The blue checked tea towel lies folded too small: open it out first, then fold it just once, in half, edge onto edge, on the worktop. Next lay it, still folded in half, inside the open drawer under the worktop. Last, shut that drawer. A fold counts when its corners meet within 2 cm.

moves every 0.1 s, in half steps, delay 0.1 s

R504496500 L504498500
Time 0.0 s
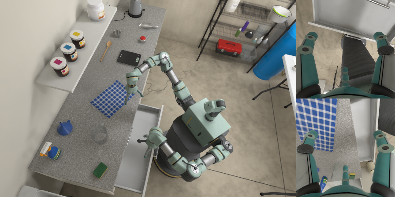C559 R497804435500600499552500415142t500418647i571541647m429541647e551746481 L536817340500600500447500585142t500582647i571459647m429459647e586763291

E493490
E476468
E457444
E448432
E457444
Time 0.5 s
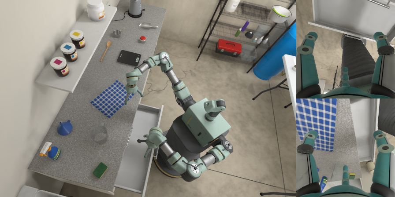C559 R497804435500600499552499415142t500418647i571541647m429541647e551746481 L536817340500600500447500585142t500582647i571459647m429459647e586763291

hold
hold
hold
hold
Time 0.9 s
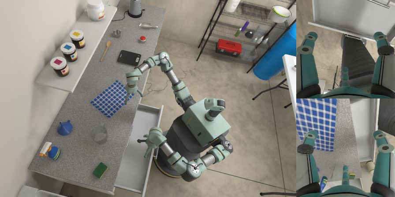C559 R497804435500600499552499415142t500418647i571541647m429541647e551746481 L536817341500600500448500585142t500582647i571459647m429459647e586763291

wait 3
R504498499
R501498498498498500500
R500500498494496501500
R497502497490494502500e499506504
R493502496486492503500
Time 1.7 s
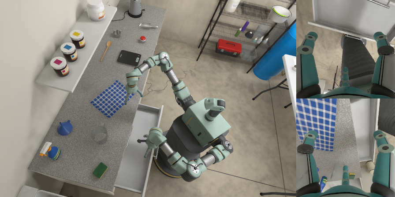C559 R497804434500600498553499415142t500418647i571541647m429541647e551746481 L536817340500600500448500585142t500582647i571459647m429459647e586763291

R490502494481488507500e503510512
R486502491477486507500e502518518
R483504490472484511500e505520521
R478506487468484514500e504526524
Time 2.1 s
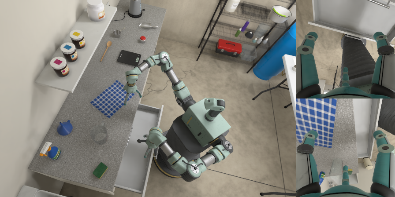C559 R495805433498599489558492419142t500418647i571541647m429541647e552748484 L536817340500600500448500585142t500582647i571459647m429459647e586763291

R474504486465482517500e504530526
R469500483461480519500e504534528
R463498482458480524500e503540530
R458494479455482529500e503544532
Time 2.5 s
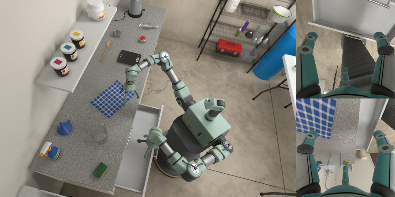C559 R489806430491594466568481429142t500418647i571541647m429541647e553754490 L536817341500600500448500585142t500582647i571459647m429459647e586763291

R452490480452486534500e503550532
R446484480451488536500e503554532
R439478484450492541500e501560531
R432474489449498545500e499564529
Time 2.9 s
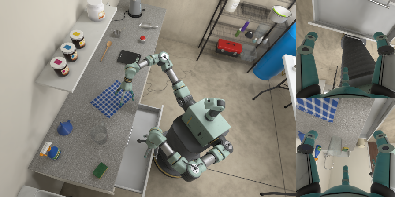C559 R481805426480581445577478440142t500418647i571541647m429541647e555760494 L536817340500600500448500585142t500582647i571459647m429459647e586763291

R425470497450504549500e498566527
R419470505453510552500e495572524
R413470514455518552500e494572520
R407474526459526551500e489578515
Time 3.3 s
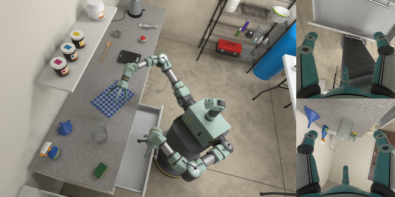C559 R468800425462554425582483446142t500418647i571541647m429541647e555771499 L536817340500600500447500585142t500582647i571459647m429459647e586763291

R404480537462534550500e488578511
R402490548468542547500e483584506
R403504558473548541500e480586501
R404520564480554536500e476584493
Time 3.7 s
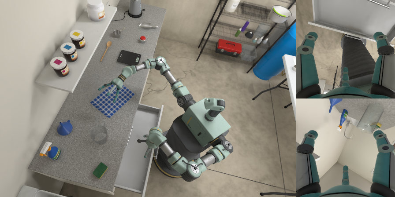C559 R451796430438523425576493435142t500418647i571541647m429541647e553783501 L536817340500600500448500585142t500582647i571459647m429459647e586763291

R409536567486556528500
R414556570494560518500
R423574565502560508500
R432592559508560500500
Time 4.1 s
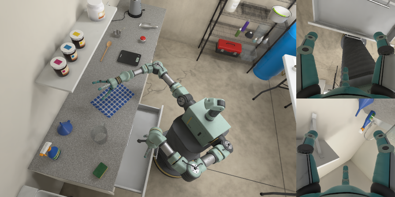C559 R434800442415504447553497415142t500418647i571541647m429541647e549796500 L536817341500600500448500585142t500582647i571459647m429459647e586763291

R444606548516558490500
R457620537523554482500
R469628524529550475500
R482630510533544467500
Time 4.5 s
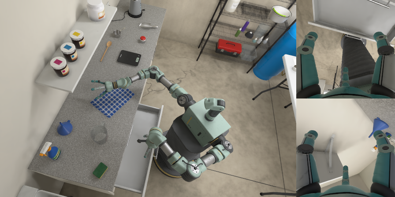C559 R422818452403509477523503403142t500418647i571541647m429541647e544806495 L536817340500600500448500585142t500582647i571459647m429459647e586763291

R495626497538536462500
R505610485544528459500
R511582475550518459500
R514558470554510460500e453510441
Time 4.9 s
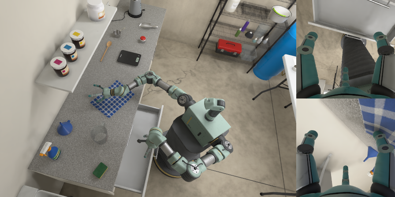C559 R420839453405530503503520402142t500418647i563540649m429541647e537813487 L536817340500600500447500585142t500582647i571459647m429459647e586763291

R512542471557504462500i522505494e456496445
R512528474557500462500i535509491e457486447
R517518475557496462500i544514487e462482451
R522510478555494464500i551518483e465476455
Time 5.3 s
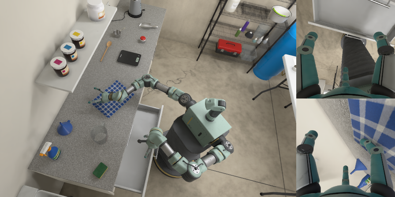C559 R422845448413546518507548412125t500418647i539528653m429541647e530813479 L536817340500600500447500585142t500582647i571459647m429459647e586763291

R523502482553492465500i554524479e470476458 L502496500
R523494484550492468500i554530475e472476459
R520488489546492469500i549534472e477474464
R520486489541492474500i539533471e478472466
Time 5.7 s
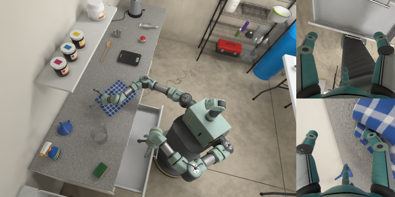C559 R425843445422554531522570431138t500418647i564524650m429541647e525808472 L536816340500600500448500585142t500582647i571459647m429459647e586763291

R519482493538492477500i527530474e481470472
R519476493532492480500i514520482
R518468496529494483500i501510495
R516464496525494486500i482493516e486480477
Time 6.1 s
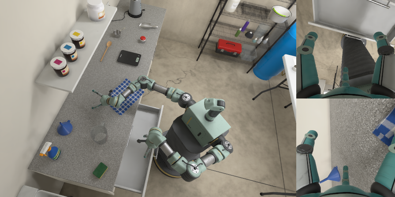C559 R428841443429558540537579451142t500418647i601556624m429541647e522803468 L536817340500600500448500585142t500582647i571459647m429459647e586763291

R514468497522496489500i475486520e489478480
R512474497518496490500i476484518
R510482498513498493500i485490509
R506486501509498494500i493495504 L502498501
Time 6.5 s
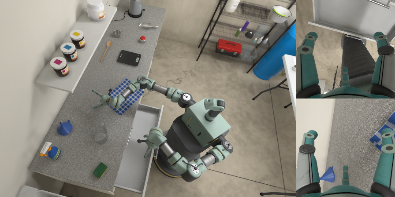C559 R430836443432557546544582463142t500418647i578546643m429541647e521800466 L536816340500600500447500585142t500582647i571459647m429459647e586763291

hold
hold
hold
hold
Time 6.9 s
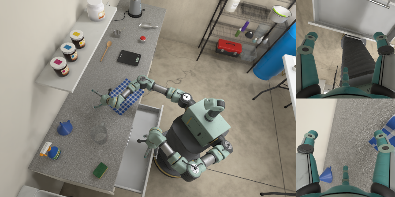C559 R430835443433558547547582467142t500418647i571541647m429541647e520799465 L536817340500600500447500585142t500582647i571459647m429459647e586763291

R503496497
R505496497
R507494496
R507492496
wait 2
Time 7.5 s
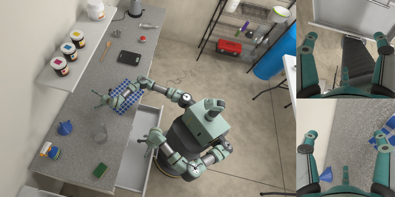C559 R431835443433558547547582467142t500418647i571541647m429541647e520799465 L536817340500600500448500585142t500582647i571459647m429459647e586763291

hold
R511504504498506500500t500502500i498499500m502499500
R518512508498514499500t500511500i491495500m509495500
R525518511497518497500t500512500i490494500m510494500
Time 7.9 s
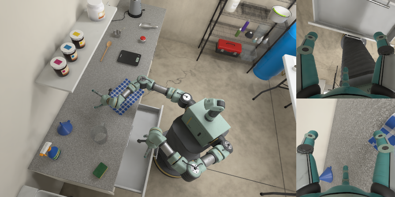C559 R431835443434558548547582466142t500420647i569540647m431540647e520799465 L536817340500600500448500585142t500582647i571459647m429459647e586763291

R527520510497520497500t500510499i491495499m509495499
R527520510495520497500t500507499i491495499m509495499
R527520510495520497500t500506500i491495500m510494500
R525520511495520495500t500505500i490494500m511494500
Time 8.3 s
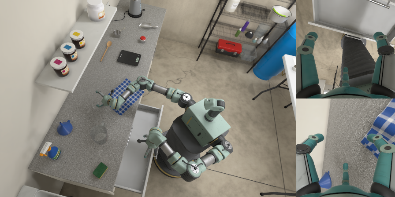C559 R435839445441560554544580459114t500434646i556532647m444532646e520800464 L536817340500600500448500585142t500582647i571459647m429459647e586763291

R526520512495520495500t500506500i489494500m511494500
R526520512497520495500t500507500i490494500m510494500
R527520512497520497500t500508500i490494500m511494500
R527520510497520497500t500509500i490494500m510494500
